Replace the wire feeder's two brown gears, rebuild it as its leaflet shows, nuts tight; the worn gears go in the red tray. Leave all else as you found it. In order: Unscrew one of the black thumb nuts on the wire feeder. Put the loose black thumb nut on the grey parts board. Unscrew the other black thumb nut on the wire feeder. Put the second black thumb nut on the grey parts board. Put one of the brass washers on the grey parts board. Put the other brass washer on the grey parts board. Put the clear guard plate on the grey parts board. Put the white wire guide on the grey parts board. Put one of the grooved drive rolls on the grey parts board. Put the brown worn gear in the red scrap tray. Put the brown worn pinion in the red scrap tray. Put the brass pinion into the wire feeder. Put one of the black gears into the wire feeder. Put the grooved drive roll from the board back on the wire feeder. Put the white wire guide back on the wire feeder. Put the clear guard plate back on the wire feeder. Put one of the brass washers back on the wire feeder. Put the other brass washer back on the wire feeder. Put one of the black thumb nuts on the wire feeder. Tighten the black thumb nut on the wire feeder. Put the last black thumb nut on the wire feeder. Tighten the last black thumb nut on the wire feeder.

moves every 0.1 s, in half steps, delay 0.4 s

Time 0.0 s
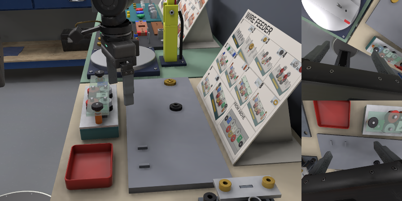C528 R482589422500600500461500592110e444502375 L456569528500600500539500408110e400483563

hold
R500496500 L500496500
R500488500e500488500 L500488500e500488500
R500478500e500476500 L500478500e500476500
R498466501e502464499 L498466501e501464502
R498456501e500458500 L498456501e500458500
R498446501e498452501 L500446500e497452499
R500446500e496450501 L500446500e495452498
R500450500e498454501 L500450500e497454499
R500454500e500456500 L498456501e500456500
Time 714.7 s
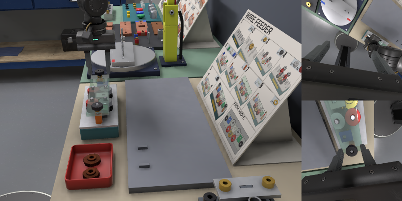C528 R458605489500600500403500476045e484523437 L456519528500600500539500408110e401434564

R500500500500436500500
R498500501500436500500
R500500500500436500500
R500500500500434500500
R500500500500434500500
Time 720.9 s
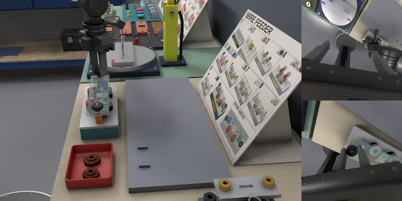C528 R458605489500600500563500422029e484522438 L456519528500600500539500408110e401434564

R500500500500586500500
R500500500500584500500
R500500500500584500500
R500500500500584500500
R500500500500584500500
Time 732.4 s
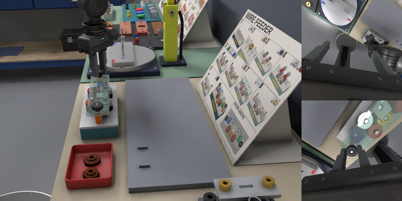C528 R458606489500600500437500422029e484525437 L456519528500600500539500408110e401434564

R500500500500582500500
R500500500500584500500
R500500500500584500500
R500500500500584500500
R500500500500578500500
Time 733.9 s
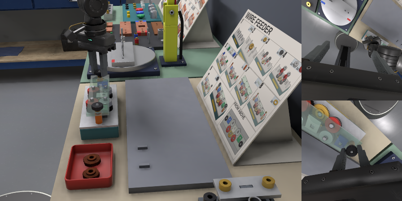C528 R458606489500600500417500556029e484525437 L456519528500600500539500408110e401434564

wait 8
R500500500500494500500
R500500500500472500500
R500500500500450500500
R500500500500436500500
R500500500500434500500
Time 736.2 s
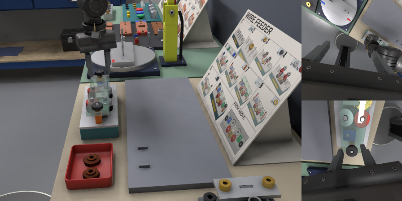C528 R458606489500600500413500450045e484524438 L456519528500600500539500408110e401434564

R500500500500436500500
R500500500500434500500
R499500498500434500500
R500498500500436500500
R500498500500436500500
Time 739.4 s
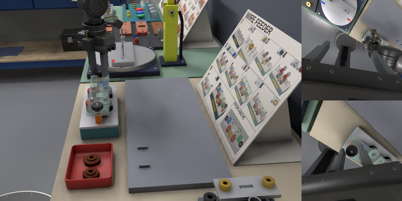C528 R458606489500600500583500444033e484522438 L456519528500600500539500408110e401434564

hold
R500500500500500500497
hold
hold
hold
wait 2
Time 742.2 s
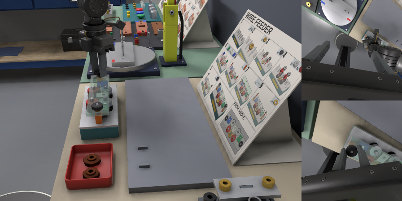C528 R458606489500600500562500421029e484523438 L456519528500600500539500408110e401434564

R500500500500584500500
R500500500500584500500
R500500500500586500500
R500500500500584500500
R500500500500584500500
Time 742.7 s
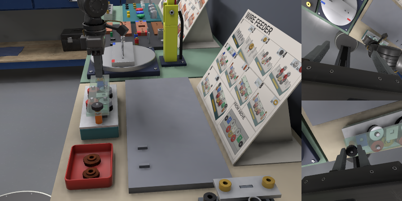C528 R458606489500600500492500400029e484525438 L456519528500600500539500408110e401434564

R500500500500584500500
R500500500500584500500
R500500500500584500500
R500500500500584500500
R500500500500584500500
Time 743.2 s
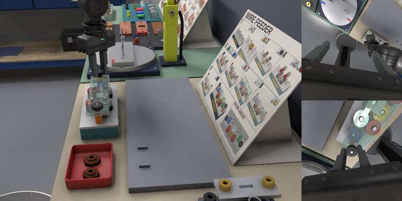C528 R458606489500600500426500433029e484525438 L456519528500600500539500408110e401434564

R500500500500582500500
R500500500500584500500
R500500500499584498500
R500500500499576498500
R500500500502548499500
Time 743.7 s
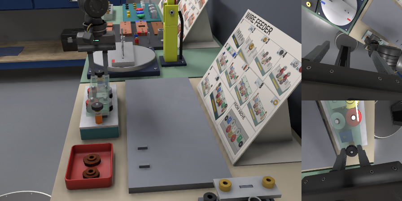C528 R458606489500600500400500500029e484525437 L456519528500600500539500408110e401434564

R500500500502518499500
hold
hold
R500500500500500500516
hold
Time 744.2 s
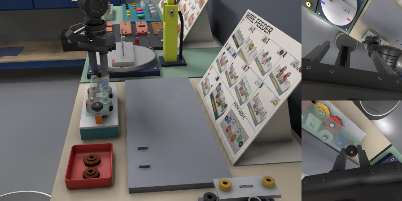C528 R458606489500600500417500556029e484525437 L456519528500600500539500408110e401434564

hold
hold
hold
hold
hold
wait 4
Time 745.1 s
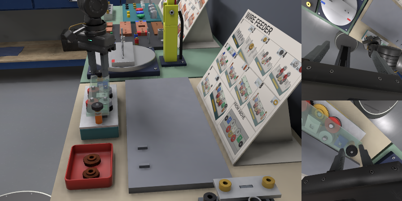C528 R458606489500600500417500556045e484525437 L456519528500600500539500408110e401434564

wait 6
R500500500500494500500
R500500500500472500500
R500500500500450500500
R500500500500436500500
R498500501500434500500
R498498501500436500500
R500498500500434500500
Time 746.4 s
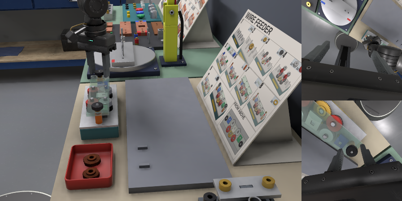C528 R458606489500600500408500540045e484525437 L456519528500600500539500408110e401434564

R500500500500436500500
R500500500499436498500
R500500500499434498500
R500500500500434500500
R499500498498434501500
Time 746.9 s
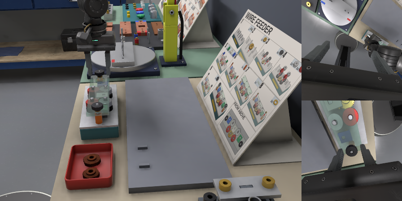C528 R458606489500600500401500483045e484524437 L456519528500600500539500408110e401434564

R499500498500436500500
R500500500500434500500
R500500500500434500500
R501498502500436500500
R500500500500436500500
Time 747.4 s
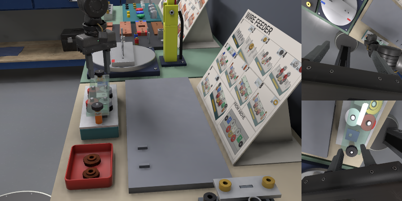C528 R458606489500600500427500431045e484524438 L456519528500600500539500408110e401434564

R500500500500434500500
R498500501500434500500
R498500501500436500500
R498500501500436500500
R500500500499434498500
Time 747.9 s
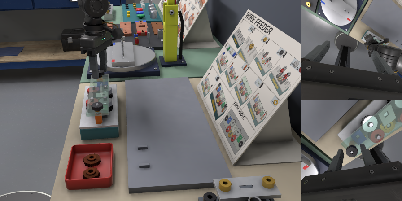C528 R458606489500600500477500403045e484523438 L456519528500600500539500408110e401434564

R500498500499434498500
R500498500500436500500
R500500500500436500500
R502500499500434500500
R500500500500434500500
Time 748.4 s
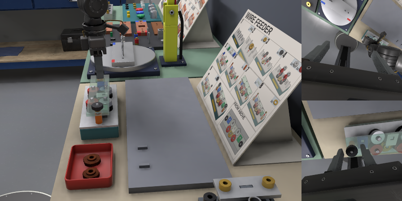C528 R458606489501600500534499406045e484522438 L456519528500600500539500408110e401434564

R500500500500442500500
R500500500500464500500
R500500500500486500500
hold
hold
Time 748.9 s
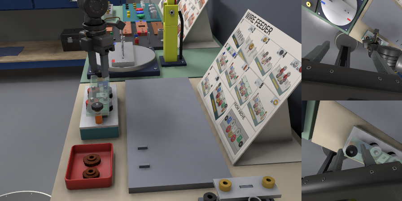C528 R458606489501600500579499439045e484522438 L456519528500600500539500408110e401434564

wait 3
R500498500500500500497
hold
hold
R500500500500500500497
hold
R498500501500500500497
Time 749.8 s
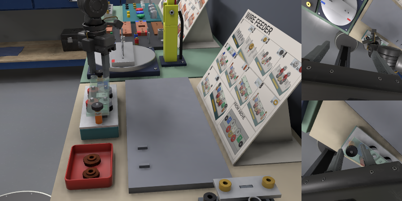C528 R458606489501600500583500444042e484522438 L456519528500600500539500408110e401434564

hold
R500500500500500500497
R500500500
R500500500500500500497
hold
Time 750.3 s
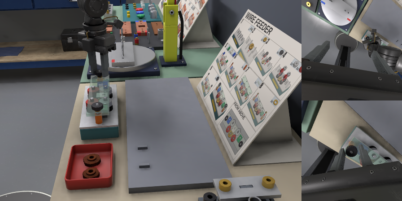C528 R458606489501600500583500444036e484522438 L456519528500600500539500408110e401434564

R500500500500500500497
hold
R500500500500500500497
hold
hold
hold
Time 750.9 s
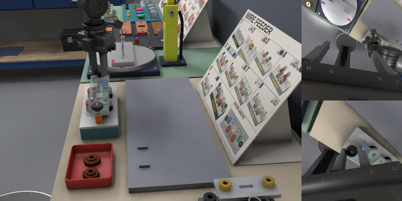C528 R458606489501600500583500444029e484522438 L456519528500600500539500408110e401434564

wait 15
R500500500500508500500
R500500500500536500500
R500500500500566500500
R500500500500580500500
R500500500500584500500
R500500500500584500500
R500500500500584500500
R500500500500584500500
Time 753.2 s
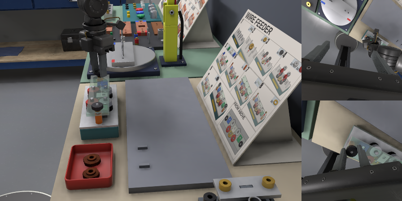C528 R458606489501600500562500421029e484523438 L456519528500600500539500408110e401434564

R500500500500584500500
R500500500500586500500
R500500500500586500500
R500500500500584500500
R500500500500584500500
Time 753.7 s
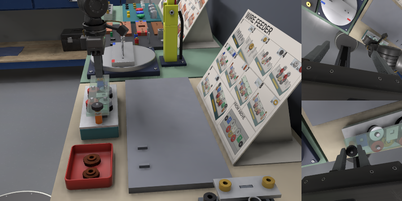C528 R458606489500600500492500400029e484525438 L456519528500600500539500408110e401434564

R500500500502584499500
R500500500502584499500
R500500500500584500500
R500500500500584500500
R500500500500584500500
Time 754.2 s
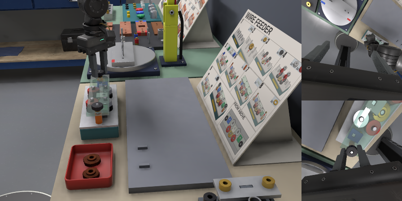C528 R458606489500600500426500433029e484525437 L456519528500600500539500408110e401434564

R500500500500584500500
R500500500500584500500
R500500500502584499500
R500500500502576499500
R500500500500548500500
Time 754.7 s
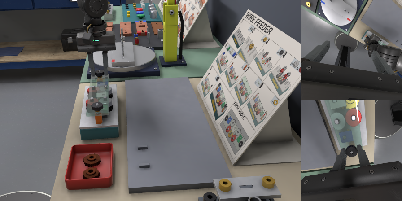C528 R458606489500600500400500501029e484525437 L456519528500600500539500408110e401434564

hold
hold
R500500500500500500516e502492499
hold
hold
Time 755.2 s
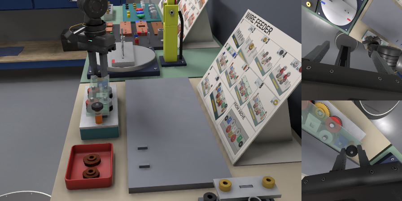C528 R458606489500600500417500556029e484525437 L456519528500600500539500408110e401434564

hold
hold
hold
hold
hold
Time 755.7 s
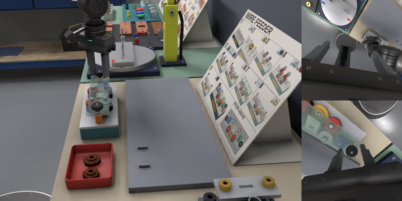C528 R458606489500600500417500556045e484524437 L456519528500600500539500408110e401434564

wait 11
R500500500500500500497
hold
hold
R500500500500500500497
R500500500500500500497
R500498500500500500497
R500498500500500500497
R500500500500500500497
R498500501500500500497
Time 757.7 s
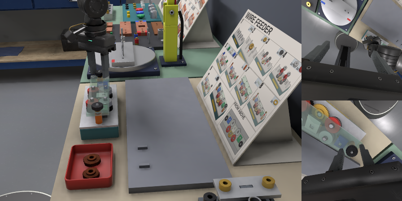C528 R458606489500600500417500556039e484524437 L456519528500600500539500408110e401434564

R498500501500500500497
R500500500500500500497
R500500500500500500497
R500500500500500500497
hold
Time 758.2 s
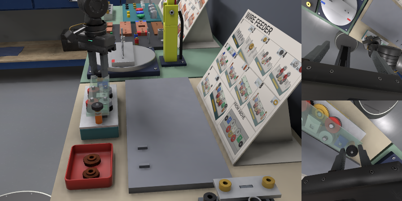C528 R458606489500600500417500556032e484524437 L456519528500600500539500408110e401434564

R500500500500500500497
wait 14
R500500500500500500516
hold
hold
hold
hold
hold
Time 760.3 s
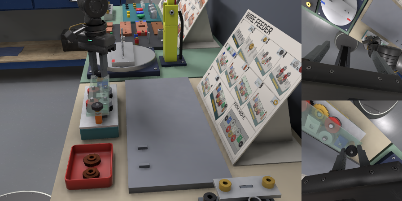C528 R458606489500600500417500556036e484524437 L456519528500600500539500408110e401434564

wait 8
R500500500500486500500
R500500500500462500500
R500500500500442500500
R500500500500436500500
R500498500500434500500
R498498501500434500500
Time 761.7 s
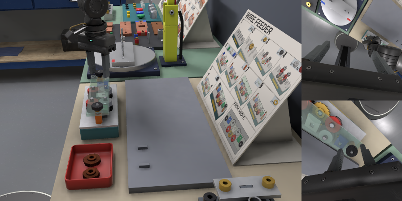C528 R458606489500600500411500546045e484524437 L456519528500600500539500408110e401434564

R498500501500434500500
R498500501500436500500
R500500500499436498500
R500500500499434498500
R500500500500434500500
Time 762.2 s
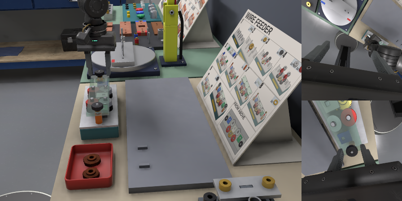C528 R458606489500600500401500489045e484524438 L456519528500600500539500408110e401434564

R500500500500434500500
R499500498500436500500
R500500500500436500500
R500500500500436500500
R500500500500434500500
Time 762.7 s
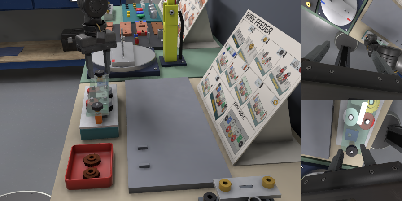C528 R458606489500600500423500436045e484523438 L456519528500600500539500408110e401434564

R500500500500434500500
R500498500499434498500
R500498500499436498500
R500500500500436500500
R500500500500434500500
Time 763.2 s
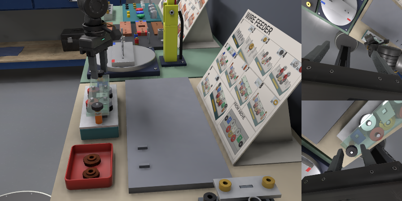C528 R458606489500600500471500404045e484522438 L456519528500600500539500408110e401434564

R500500500500434500500
R498500501500434500500
R498500501500436500500
R500500500500436500500
R500500500500434500500
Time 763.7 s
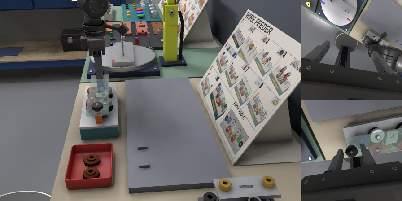C528 R458606489501600500528500404045e484522438 L456519528500600500539500408110e401434564

R500500500500434500500
R500500500500448500500
R500500500500474500500
hold
hold
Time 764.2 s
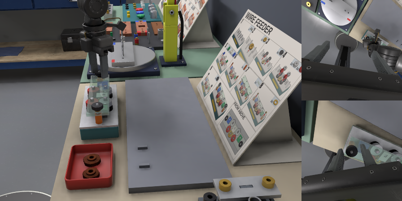C528 R458606489501600500576500435045e484521438 L456519528500600500539500408110e401434564

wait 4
R500498500500500500497
hold
hold
R498500501500500500497
hold
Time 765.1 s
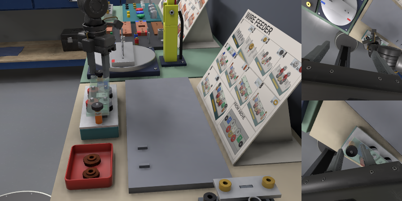C528 R458606489500600501583500444045e484521438 L456519528500600500539500408110e401434564

R500500500500500500497
R500500500
R500500500500500500497
hold
R500500500500500500497
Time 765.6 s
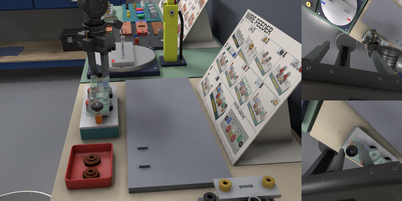C528 R458606489500600501583500444036e484521438 L456519528500600500539500408110e401434564

hold
R500500500500500500497
hold
R500500500500500500497
hold
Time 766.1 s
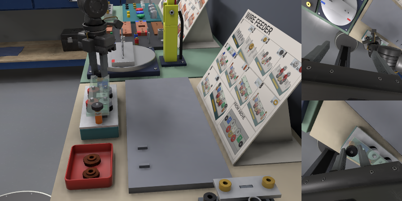C528 R458606489500600501583500444029e484521438 L456519528500600500539500408110e401434564

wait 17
R500500500500508500500
R500500500500520500500
R500500500500530500500
R500500500500532500500
R500500500500532500500
R500500500500532500500
R500500500500534500500
R500500500500534500500
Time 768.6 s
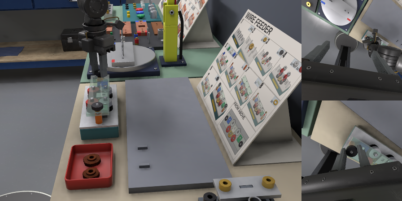C528 R458606489500600501574500433029e484521438 L456519528500600500539500408110e401434564

R500500500500532500500
R500500500500532500500
R500500500500532500500
R500500500500532500500
R500500500500532500500
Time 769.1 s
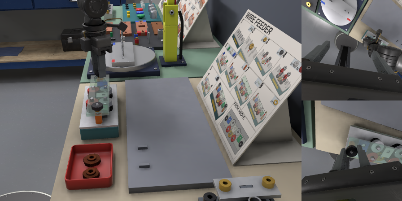C528 R458606489501600500551500414029e484522438 L456519528500600500539500408110e401434564

R500500500500532500500
R500500500500532500500
R499500498500532500500
R499500498500532500500
R500500500500532500500
